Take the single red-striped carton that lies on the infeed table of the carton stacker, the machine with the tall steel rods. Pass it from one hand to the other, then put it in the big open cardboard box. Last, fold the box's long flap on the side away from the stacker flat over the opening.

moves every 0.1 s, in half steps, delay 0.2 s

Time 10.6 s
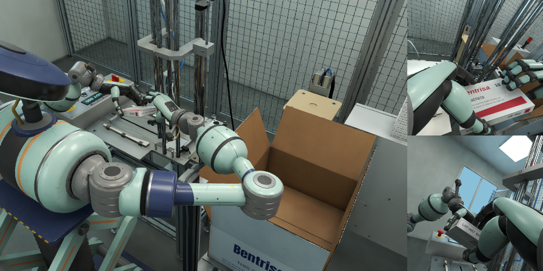C539 R454673496437564545464425556051t515514624i521580626m504580625r488581622e534658390 L440679509553557438432486428082t516502625i521405626m504404625r488404621e338707515

Rt500511500i500489500m500489500r500489500
Rt500510500i500489500m500489500r500489500
Rt500506500i500494500m500495500r500495500
Rt500504500i500495500m500495500r500495500 Li499509501m500504501r501501500
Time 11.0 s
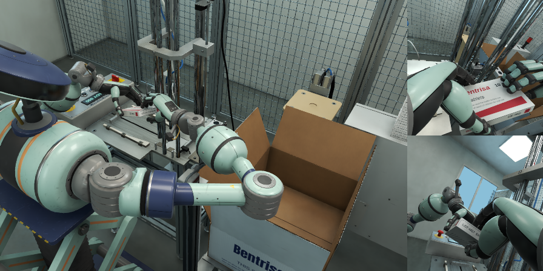C539 R454673496437564545464425556029t515525625i521569626m504569625r488569622e534658390 L440679510553557438432486428082t516502625i521405626m504404625r488404621e338707515

Rt500504498i500496498m500499499r500494500
Rt501512496i500492497m500497498
Rt502520493i499488496m500495497r500497499 Lt501485501i500510501m500505500
Rt502521493r500496498 Lt501483501i500511501
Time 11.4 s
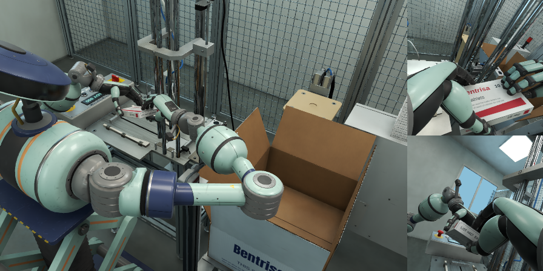C539 R454673496437564545464425556019t515529625i521564626m504563626r488562622e534658390 L440679510553557438432486428082t516502625i520404626m503404626r488404621e338707515

Ri499488496m500494498
hold
hold
Ri500488496 L497496500t500492501i500505501m500502500
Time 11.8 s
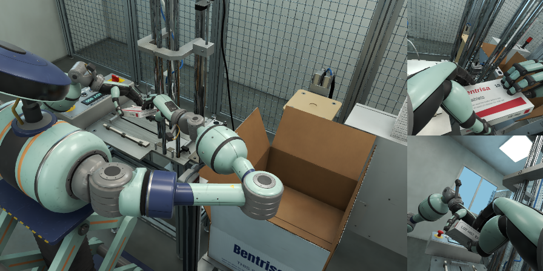C539 R454673496437564545464425556016t515531624i520562625m504562625r487560622e534658390 L440679509553557438432486429083t516502625i520404626m503405626r488404621e338707515

L496496501t500499500i500501500m500501500r499500500
L494494503t500501500i500499500m500499500r500499500
L493494504
L487488513i500499500m500499500r500498500
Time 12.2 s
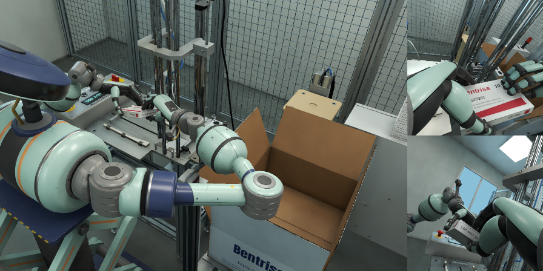C539 R454673496437564545464425556016t515531624i521562625m504562625r487560622e534658390 L440679510553557437432486429084t517503624i520404626m503404626r488404621e338707515

L478480524t500501500i500498500m500499500r500498500
L467466538t500504500i500496500m500495500r500495500
R501496496500502500500 L458458549t499508499i500493499m500492500r500491500
R516492485500506500500t500519494 L458452554i501494499m501493500
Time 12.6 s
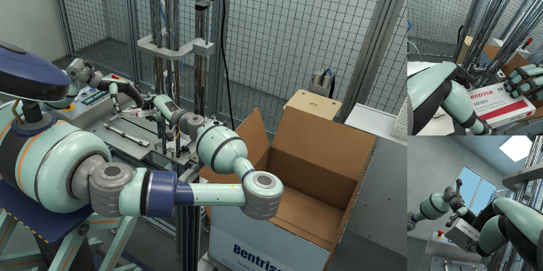C539 R454673496437564545465425556016t516531624i521562625m504561625r487559621e534658390 L437677513553557438432486428087t517504624i520402625m503403626r488402621e336705516

R536486471500510503500 L459450553t499503499
R559480457500514503500 L468458542e507476519
R576478446500518503500 L475468529
R586480445499522504500 L486482514
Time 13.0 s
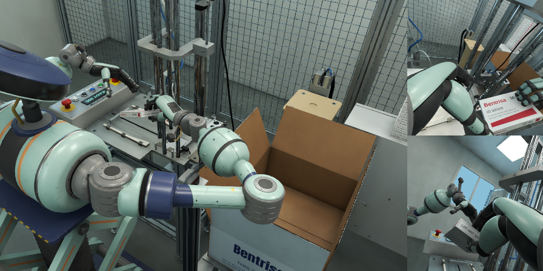C539 R458672493439563547467425558016t516531624i521562625m504561625r487559621e534657384 L429667524553557438432486428096t516512623i521394624m504395626r488394621e331698520

R590482449499524504500 Lm500499499
R593486455499526501500
R594492459499526501500
R597496465500528503500
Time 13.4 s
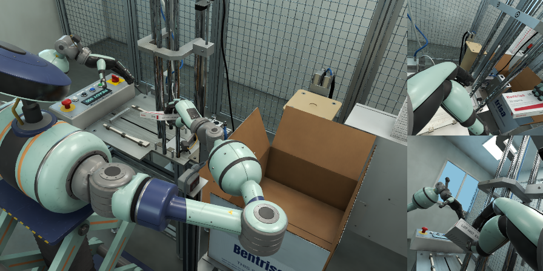C539 R477668483445562556479425563016t516531624i521562625m504561625r487559621e531655362 L426663529553557438432486428096t515512623i521394624m504394626r488393621e331696522

R601500469500530503500
R599506473499530504500t499519494r501497499
R599512479497530503500 L499498499
R598520483499530501500
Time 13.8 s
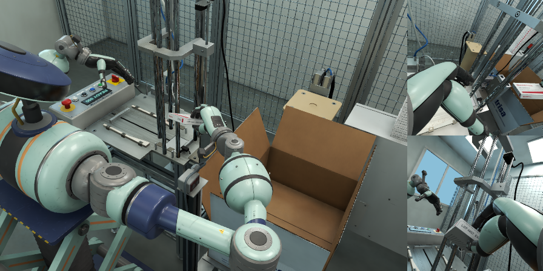C539 R498667476457562566494425566016t516531624i521562625m504561625r487559621e525653346 L426663528553557438432486428096t515512623i521394624m504394625r488393621e331696522

R596526488497530503500
R592538492494532503500
R588548496490532501500
R581558500487530501500
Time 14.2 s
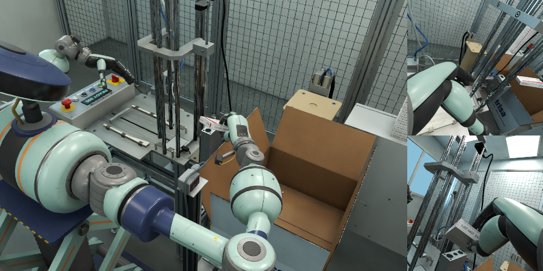C539 R520671474471562573510426567016t516531624i521562625m504562625r488559621e521652340 L426663529553557438432486428096t515512623i521394624m504394625r488393621e331696522

R572562503486528503500
R549550505487520501500
R527532502492512500500
R516524502494508500500
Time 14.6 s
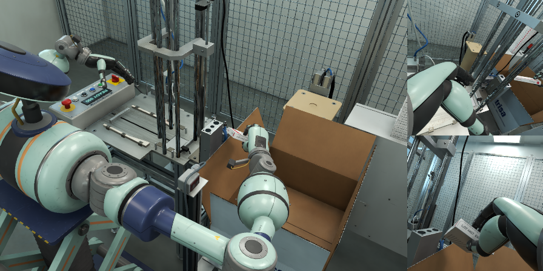C539 R537681474484567572525432569016t516531624i521562625m504562625r488559621e522653342 L426663529553557438432486428096t515512623i521394624m504394625r488393621e331696522

R513522502494508500500
R513524502493508501500
R514522500493508501500e516506529
R517520500493508501500e516504529
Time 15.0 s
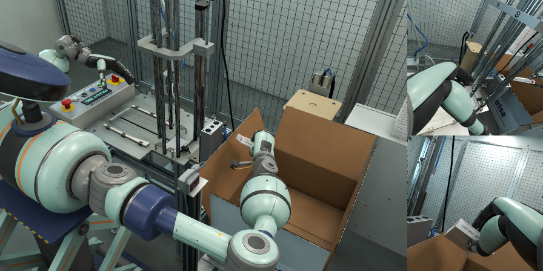C539 R544688475490572569531436571016t516531624i521562625m504562625r488559621e523654344 L426663529553557438432486428096t515512623i521394624m504394625r488393621e331696522

R523528503490510501500e522492540 Le508500503
R530550505483512503500e526486553 Le510502504
R542562512477516502500e531474570
R558582514467522504500e537460590
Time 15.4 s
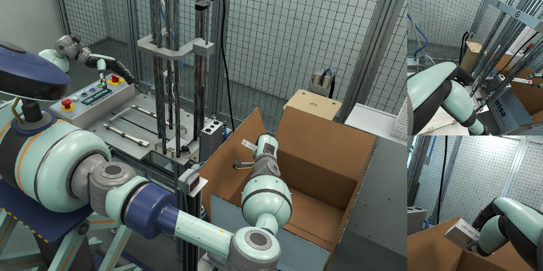C539 R548694475493576565537441572016t516531624i521562625m504562625r488559621e524654346 L426663529553557438432486428096t515512623i521394624m504394625r488393621e331695522

R561586514462522504500e538454602
R546578514463518505500e532464605
R534574512465516506500e526470608
R531572512466514508500e522474615
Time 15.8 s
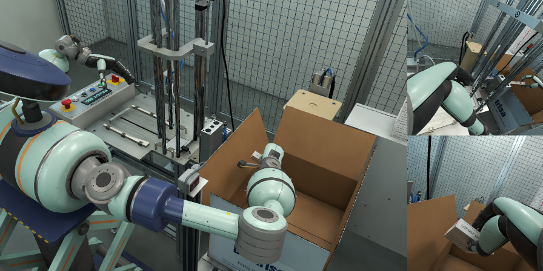C539 R558709478498587550547457577016t516531624i521562625m504562625r488559621e530649358 L426663529553557438432486428096t515512623i521394624m504394625r488393621e331695522

R529574513467512507500e516480621
R524578513466512508500e509484627
R518580513465510506500e503500633
R515582513465510506500e498522630
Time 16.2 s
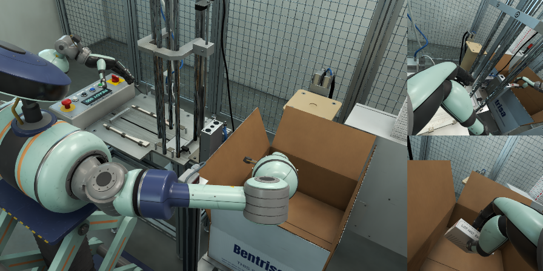C539 R564724480497596529556477580016t516531624i521562625m504562625r488559621e534644377 L426663528553557438432486428096t515512623i521394624m504394625r488393621e331695522

R511586512467510507500e494552612
R507586510472510505500t498519493m501496499e491578592 Le511500503
R504584507477508502500e486588572
R501570501483506503500e483584555
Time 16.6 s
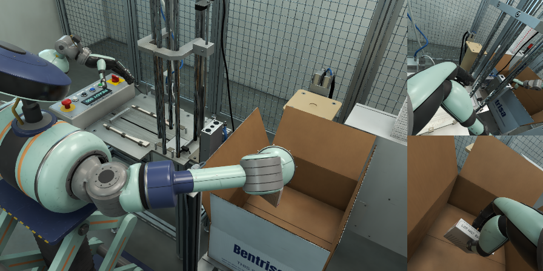C539 R570745483493600501563504577015t515531624i521562625m504562625r488559621e534647398 L426663529553557438432486428096t515512623i521394624m504394625r488393621e331695522

R499548499490504501500e485568542
R497520497e490540532
R496504496
hold
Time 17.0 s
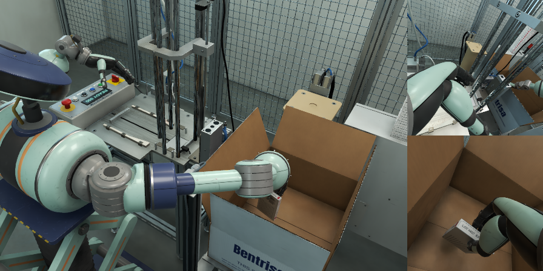C539 R571760484489599488566516573015t515532624i521562625m504562625r488560622e532661407 L426663529553557438432486428096t515512623i521394624m504394625r488393621e330695522

Rt500518494m500495498
hold
hold
R497496497
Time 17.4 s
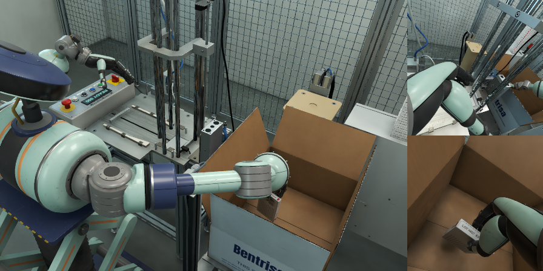C539 R571761484490599488566516573015t515532624i521562625m504562625r488560622e532662407 L426663529553557438432486428096t515512623i521394624m504394625r488393621e330695522

hold
hold
R494498497499500501500
R494514497496500501500
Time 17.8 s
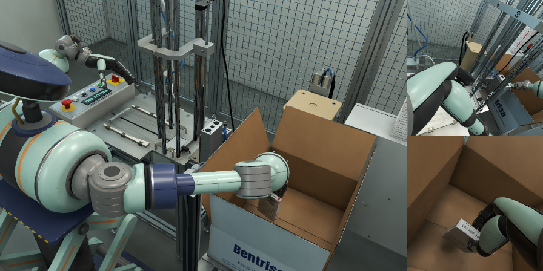C539 R571761484490599488566515573015t515532624i521562625m504562625r488560622e532662407 L426663529553557438432486428096t515512623i521394624m504394625r488393621e330695522

R494532497493500501500
R494536497493500501500
R496528499496500501500
R496522496497500500500
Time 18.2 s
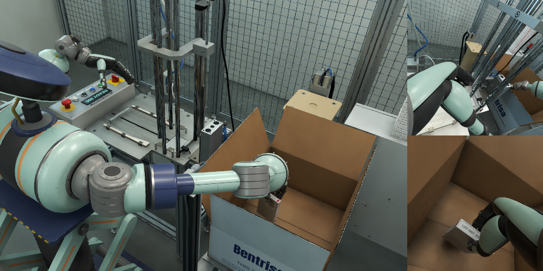C539 R571765484489598485566518573015t515532624i521562625m504562625r488560622e531665410 L426663529553557438432486428096t515512623i521394624m504394625r488393621e330695522

R494518494t500514496i500490497m500496499
Rt500505499i500497499m500499500r500499500
R494504494t500500499i500501500m500501500r500501500
R494504494t500500499
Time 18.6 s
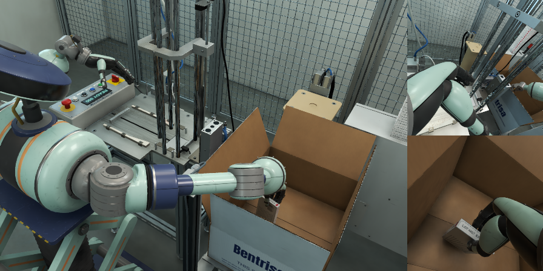C539 R571770485488598483566521572015t515531624i521562625m504562625r488560622e529669413 L426663529553557438432486428096t515512623i521394624m504394625r488393621e330695522

Ri500502500m500502500r500502500
Rt500501500r500502500
Rt500498500i500503500m500503500r500503500
Rt500493501i500507500m500507500r500508500
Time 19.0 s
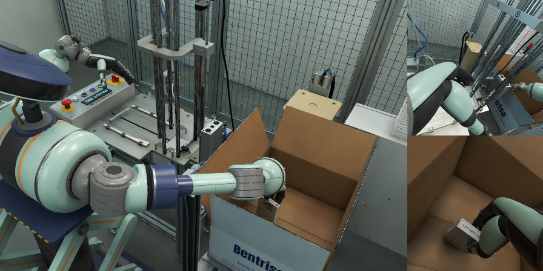C539 R571771485488598483566521572019t515529624i521563625m504563625r488561622e529670413 L426663529553557438432486428096t515512623i521394624m504394625r488393621e330695522

Rt500490501i500510500m500510500r500511500
Ri500507500r500510500
hold
hold
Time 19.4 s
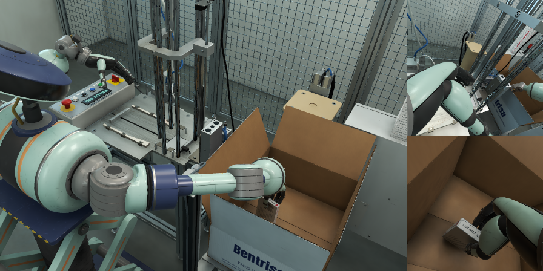C539 R571771484488598483566521572032t515523624i521571625m504570625r488569622e529670413 L426663529553557438432486428096t515512623i521394624m504394625r488393621e330695522

hold
hold
R496474496i500501500m500501500
R496454496t500496500i500504500m500504500r500504500
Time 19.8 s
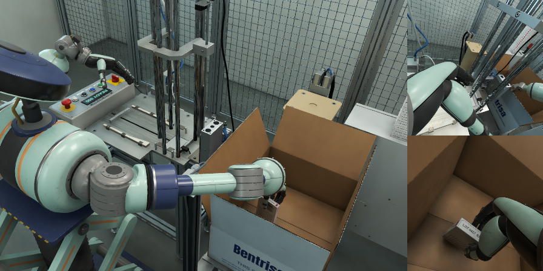C539 R571771484488598483566521572040t515519625i521574625m504574625r488575622e529670413 L426663529553557438432486428096t515512623i521394624m504394625r488393621e330695522

R497440497t500492500i500508500m500508500r500507500
R499436496501502499500t500490500i500510500m500510500r500510500
R510426487506508497500t501489500i500511500m500510500r500511500
R522418482509512497500t501489500i500510500m500510500r500511500
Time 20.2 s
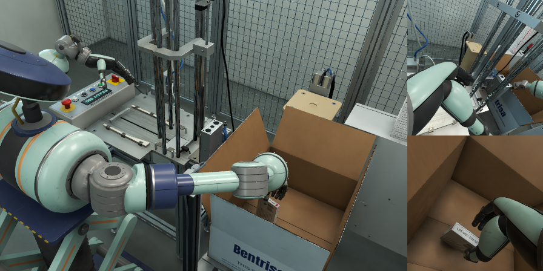C539 R571762485488598483566520572052t514514625i521580625m504580625r488580622e531665410 L426663529553557438432486428096t515512623i521394624m504394625r488393621e330695522

R533408477513516496500t500489500i500510500m500511500r500511500
R537406472514518495500t500489500i500510500m500511500r500510500
R542408468516522493500t500489499i500511500m500511500r500510500
R544412468517524495500t500490498m500510499r500510500
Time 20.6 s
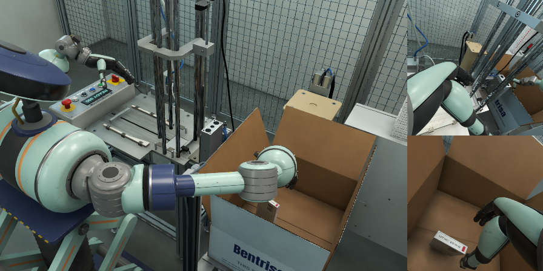C539 R577745481490599492573513567080t515500625i521594626m504594626r487595622e533656400 L426663529553557438432486428096t515512623i521394624m504394625r488393621e330695522

R547414465517526495500i500506499m500507500
R547416463516526496500e500482480
R550416460516526493500m500501500e499480482
R553420460516528493500e497486486
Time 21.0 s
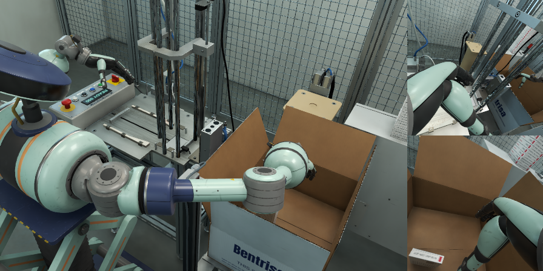C539 R588726476494600506585502553096t515488623i521605624m504606625r487606622e535650387 L426663529553557438432486428096t515512623i521394624m504394625r488393621e330695522

R553424457516530493500e499486493
R553426457517530495500e500490497
R552428458517532495500
R550436457516532493500
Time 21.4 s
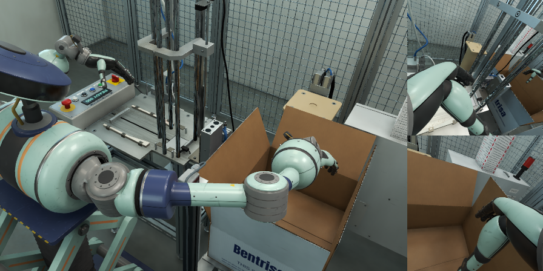C539 R600710468501598518594493534096t515488623i521605625m504606625r487607622e534646378 L426663529553557438432486428096t515512623i521394624m504394625r488393621e331695522

R547444457514530495500
R546450458514530495500
R543462461516532496500
R539474465516532496500
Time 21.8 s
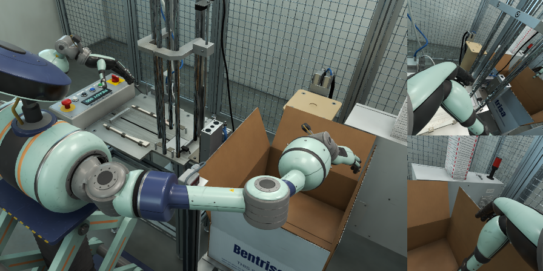C539 R610698461509596527598487514096t515488623i521605625m504606625r487607622e533644373 L426663529553557438432486428096t515512623i521394624m504394625r488393621e330695522

R535492467514532497500
R529506472513530496500
R519514479510524499500
R512512486507516499500e504498535
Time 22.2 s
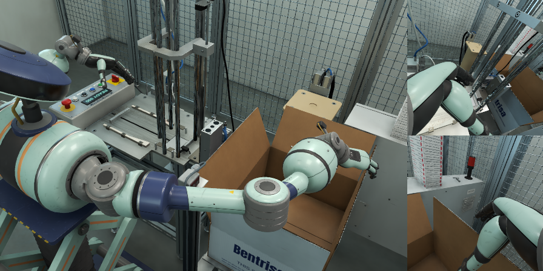C539 R621692453520591535598485486096t515488623i521605625m504606625r487607622e533645372 L426663529553557438432486428096t515512623i521394624m504394625r488393621e330695522

R503506492504508499500
hold
hold
R497500497
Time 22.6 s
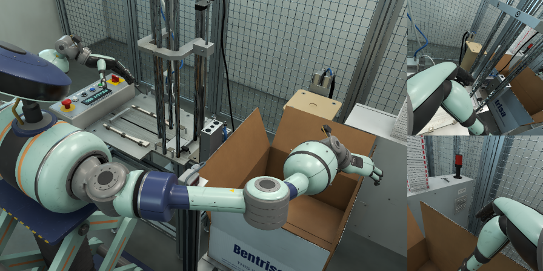C539 R623695451524589537596485475096t515488623i521605625m504606625r487607622e533645373 L426663529553557438432486428096t515512623i521394624m504394625r488393621e331695522

hold
hold
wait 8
R496520499501506501500
R492546500503512503500
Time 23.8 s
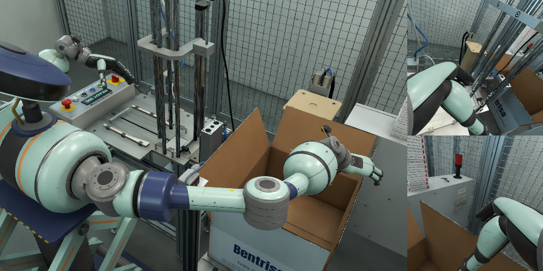C539 R624695451524590537596484475096t515488623i521605625m504606625r487607622e533645373 L426663529553557438432486428096t515512623i521394624m504394625r488393621e331695522

R483564508504514504500
R471566516504514504500
R456552532503510503500
R441536546501508501500
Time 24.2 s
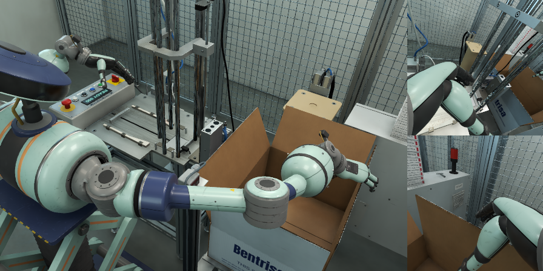C539 R622703452525589537594487468096t515488623i521605625m504606625r487607622e534647376 L426663529553557438432486428096t515512623i521394624m504394625r488393621e331695522

R435526554501506501500e503500561
R435526557503504503500
R437528553500504503500
R437538547500504503500i500502499
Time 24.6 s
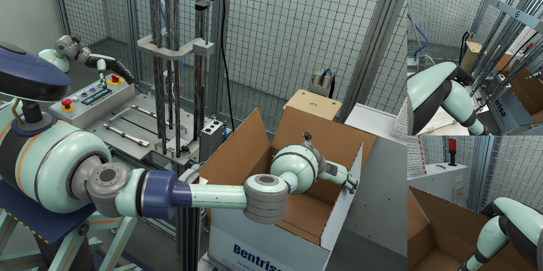C539 R611713461526589537592489462096t515488623i521605625m504606625r487607622e534649381 L426663529553557438432486428096t515512623i521394624m504394625r488393621e331695522

R441546543
R446556539501502501500i500502499
R451562533500504503500i500502499e495528569
R457566528500504503500e492530566
